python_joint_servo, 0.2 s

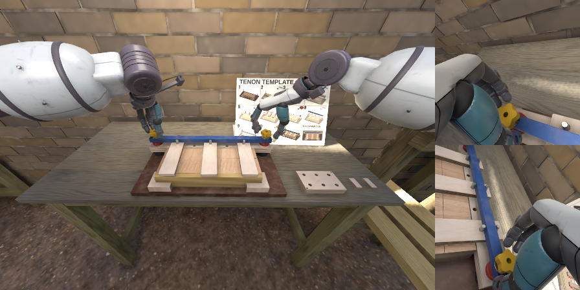R joints 131 49 -85 103 99 -61 -8, 761 -99 129, 1 -1 -100, 47 88 0, 53, tips 21 21 153, 30 94 155, 6 94 154. L joints 138 61 -92 120 64 -106 106, 700 323 128, 1 -2 -100, -61 -79 1, 52, tips 22 -22 153, 30 -94 154, 6 -94 154. Torso joints 274. Camera 265 13 417, 79 12 -60, 15 -99 0
right.servo_j([2.279, 0.847, -1.477, 1.797, 1.724, -1.066, -0.136])
right.gripper.move(0.053)
right.move_thumb(0.021, 0.021, 0.153)
right.move_index(0.030, 0.094, 0.155)
right.move_middle(0.006, 0.094, 0.154)
left.servo_j([2.411, 1.060, -1.608, 2.103, 1.113, -1.845, 1.856])
left.gripper.move(0.052)
left.move_thumb(0.022, -0.022, 0.153)
left.move_index(0.030, -0.094, 0.154)
left.move_middle(0.006, -0.094, 0.154)
torso.move(0.274)

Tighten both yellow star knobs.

right.servo_j([2.219, 0.807, -1.415, 1.693, 1.909, -1.165, -0.517])
right.gripper.move(0.044)
right.move_thumb(0.021, 0.027, 0.153)
right.move_index(0.030, 0.090, 0.155)
right.move_middle(0.006, 0.090, 0.154)
left.servo_j([2.477, 0.974, -1.714, 2.032, 1.214, -1.968, 2.144])
left.gripper.move(0.045)
left.move_thumb(0.022, -0.026, 0.153)
left.move_index(0.030, -0.091, 0.154)
left.move_middle(0.006, -0.090, 0.154)
torso.move(0.278)
